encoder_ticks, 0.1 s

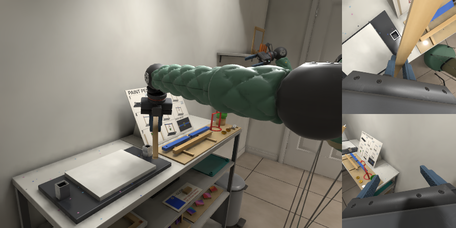R joints 9 41 41 133 -100 85 -30, 573 -516 408, 84 43 -34, 54 -76 36, 110. L joints 86 68 -90 104 -87 74 -23, 769 424 172, 12 -20 -97, -85 -53 0, 19. Torso joints 734. Base. Camera 379 1115 465, 41 -87 -28, -90 -44 6
2150,2511,2512,3557,912,3018,1707,110,3027,2816,1027,3226,1054,2894,1788,19,734,0,0,2048

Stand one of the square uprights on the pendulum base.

2150,2511,2512,3556,912,3018,1707,110,3008,2855,1052,3209,1077,2825,1797,9,734,0,0,2048
